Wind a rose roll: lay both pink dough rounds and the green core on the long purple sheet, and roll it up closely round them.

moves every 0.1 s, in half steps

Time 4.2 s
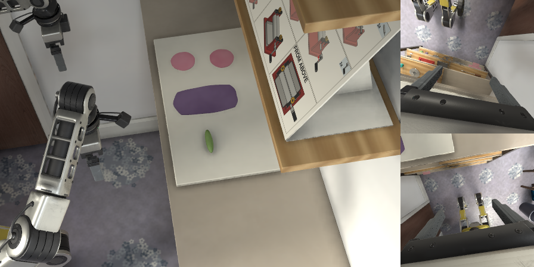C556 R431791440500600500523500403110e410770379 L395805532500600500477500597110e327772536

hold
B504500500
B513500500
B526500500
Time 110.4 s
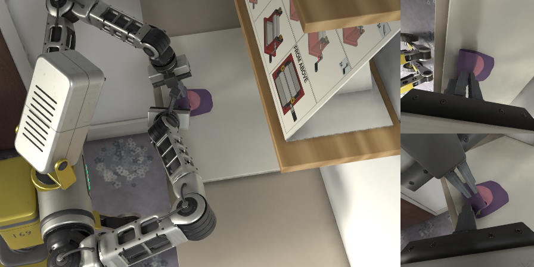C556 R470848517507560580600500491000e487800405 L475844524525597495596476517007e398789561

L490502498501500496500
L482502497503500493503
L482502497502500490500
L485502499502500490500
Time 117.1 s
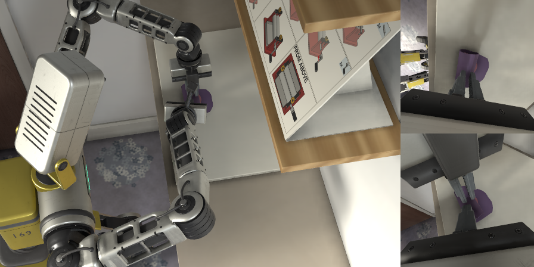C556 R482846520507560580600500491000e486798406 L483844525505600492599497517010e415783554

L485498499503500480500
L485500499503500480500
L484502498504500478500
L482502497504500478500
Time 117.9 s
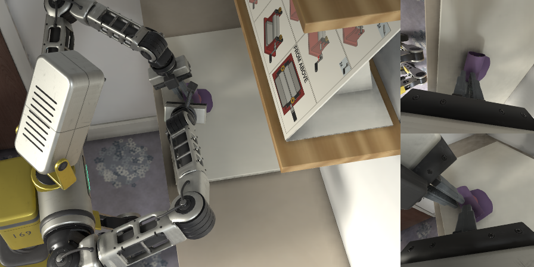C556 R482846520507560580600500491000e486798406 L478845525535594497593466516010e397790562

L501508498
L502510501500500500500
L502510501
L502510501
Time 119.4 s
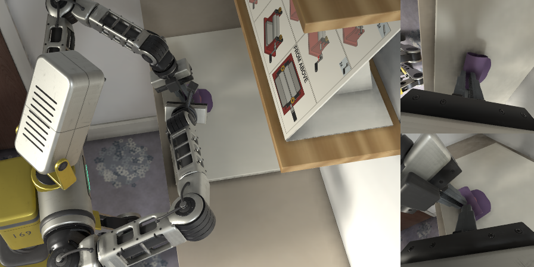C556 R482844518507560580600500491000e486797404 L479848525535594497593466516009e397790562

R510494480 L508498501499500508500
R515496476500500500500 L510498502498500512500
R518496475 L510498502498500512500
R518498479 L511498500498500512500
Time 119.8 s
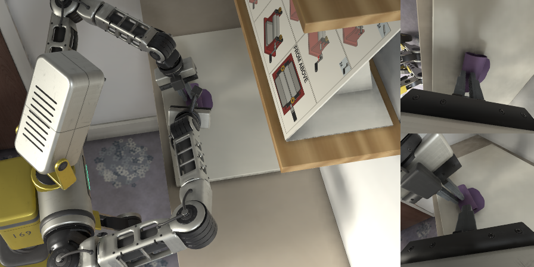C556 R485843513508560580600500490000e487797399 L481848525528596496595473516009e402787560

R519498484 L510498502498500510500
R518500492 L510500502498500510500
R518500496 L510498502498500512500
R518500498 L510500502498500512500
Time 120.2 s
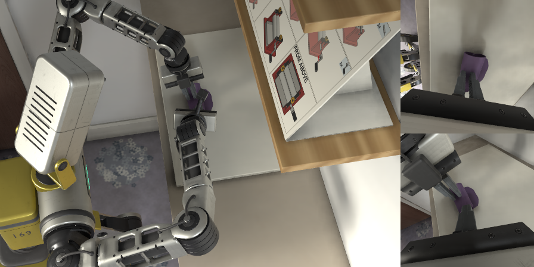C556 R489842511508560580600500490000e488798396 L483847525520598495597482516009e407785558

R518500498 L512500502498500510500
R517502500 L512502502498500510500
R518502503 L510502502498500512500
R520502503 L510502502498500512500
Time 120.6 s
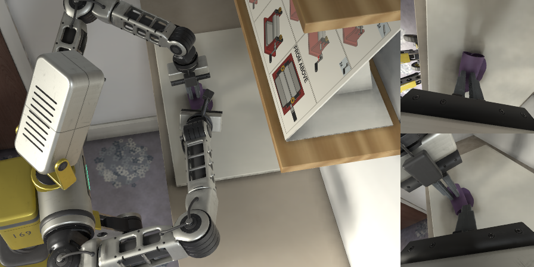C556 R493843511508560580600500490000e489800395 L485847526511599493598490516009e412784555

R521502501 L511502504498500512500
R523504502 L512502502498500510500
R524504505 L512500502498500510500
L512502502498500512500
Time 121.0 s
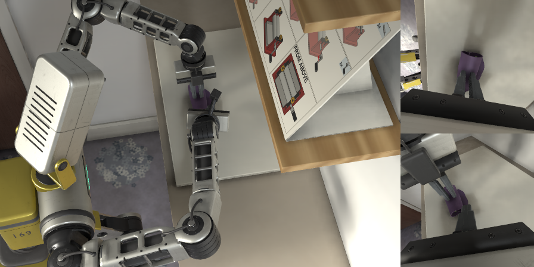C556 R497843511508560580600500490000e489803396 L488847526503600492599498516009e418783553

L509502504498500512500
R500500500
hold
hold
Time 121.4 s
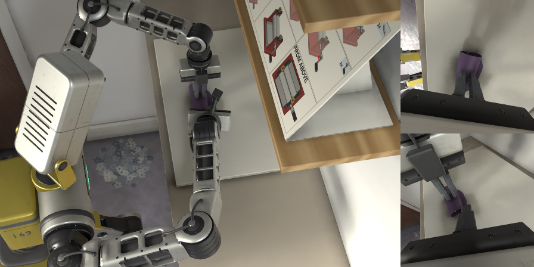C556 R498843512508560580600500490000e490803396 L489847527498600490599503516010e421783551

hold
hold
R496496500 L506502502500500504500
R491494501 L508502501500500511500
R490494503 L511504500498500512500
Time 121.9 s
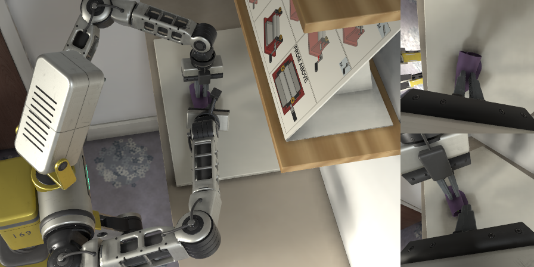C556 R497842512508560580600500490000e489803396 L490847527493599490598508516010e423783550

R490496505 L511504500498500512500
R489496507 L510504502498500512500
R491498507 L510502502498500510500
R490498509 L509502504498500510500
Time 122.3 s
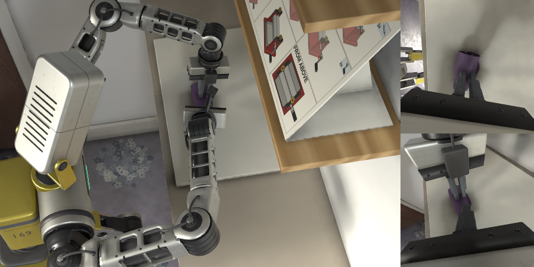C556 R495842513508560580600500490000e489801397 L492847527485598489597516516010e429784547

R491500512 L510504502498500512500
R490502520 L511506500498500512500
R489504528 L511504500498500510500
R487506529 L510504502498500510500e526524493
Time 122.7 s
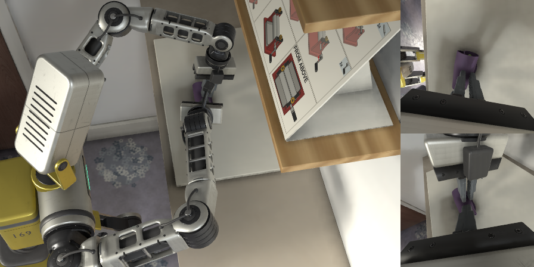C556 R492842518508560580600500490000e488801401 L494848527477596487596525516010e435786544

R490506526e492496527 L508504501498500510500e525534501
R496508518 L506504500499500508500
R499506508
R499510502 L500502500
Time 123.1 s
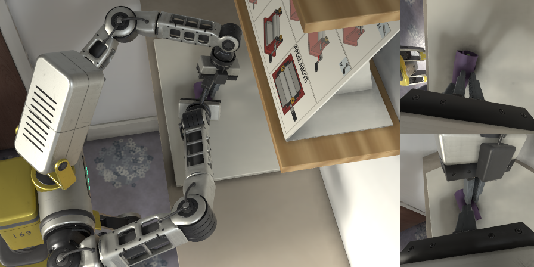C556 R491844521508560580600500490000e487801405 L495848527472595487594530516010e439790543

R499512504
R499512504
R501510503
hold
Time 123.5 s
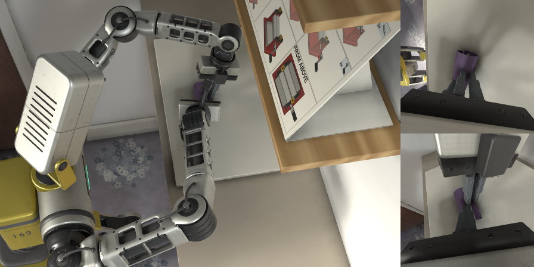C556 R491846521508560580600500490000e487802406 L495848527472595487594530516010e439790543

R500504500
hold
hold
hold
L502496501500500494500
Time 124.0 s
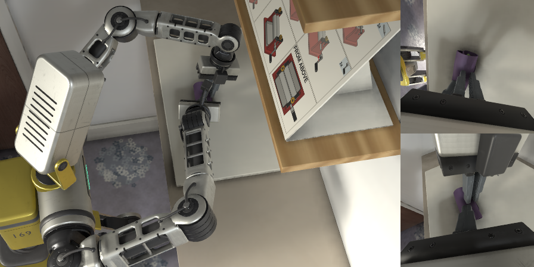C556 R491846521508560580600500490000e487802406 L495848527473595487594529516010e439790543

L503490499502500490500
L500486500500500487500
L498486499501500485500
L497488501503500482500
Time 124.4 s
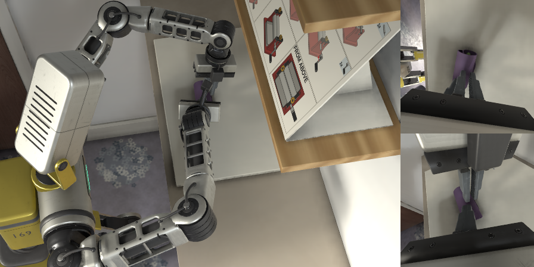C556 R491846521508560580600500490000e487802406 L494845527482598488597520516010e434788546

L496490500504500478500
L494492500505500476500
L490494498505500476500
L488494498503500475500
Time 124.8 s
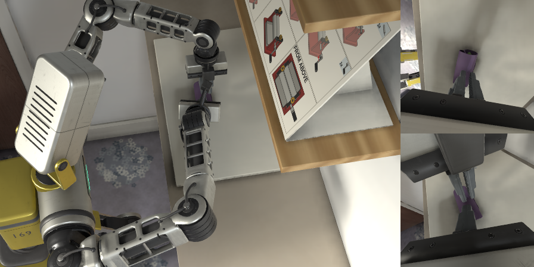C556 R491846521508560580600500490000e487802406 L493844527500600491599502516010e425786551

L486496497503500475500
L485500499505500476500
L484502498505500476500
L484502498503498475500
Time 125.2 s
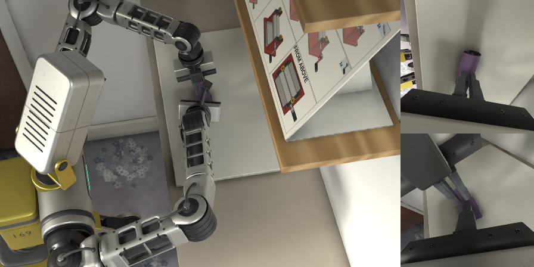C556 R491846521508560580600500490000e487802406 L490844526518598494597483516010e414787556

L484504496503500475500
L488506498505500476500
L492508499504500478500
L496508499503500486500
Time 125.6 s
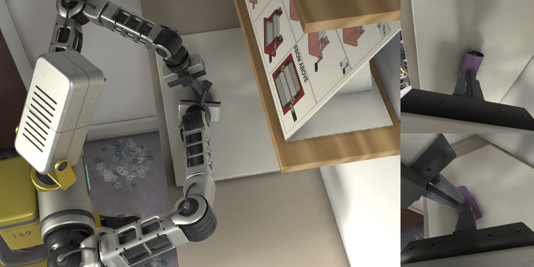C556 R491846521508560580600500490000e487802406 L487845526534594497593467516010e405790561

L500508500
L503510499500500500500
L502512501
L502512501
